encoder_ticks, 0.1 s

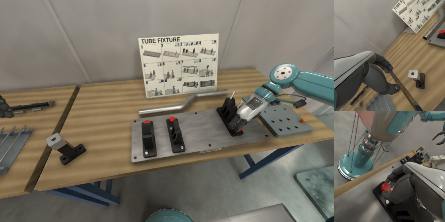R joints 76 74 -76 97 120 -81 -89, 393 -350 913, 0 -1 -100, -29 96 -1, 19, tips 14 30 123, 23 64 125, 5 63 124. L joints 143 93 -108 131 88 -79 30, 396 360 1098, 0 0 -100, -98 17 0, 47, tips 15 -16 125, 24 -77 126, 6 -78 125. Torso joints 285. Base. Camera 154 -14 1338, 66 -11 -75, -17 -99 0
2907,2895,1182,3157,3410,1125,1031,19,14,30,123,23,64,125,5,63,124,3675,3109,818,3542,3047,1150,2388,47,15,-16,125,24,-77,126,6,-78,125,285,0,0,2048

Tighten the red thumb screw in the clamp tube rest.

2869,2990,1190,3256,3394,1318,1244,4,19,61,111,20,44,117,5,55,120,3675,3109,818,3541,3047,1150,2388,47,15,-15,125,24,-77,126,6,-78,125,285,0,0,2048
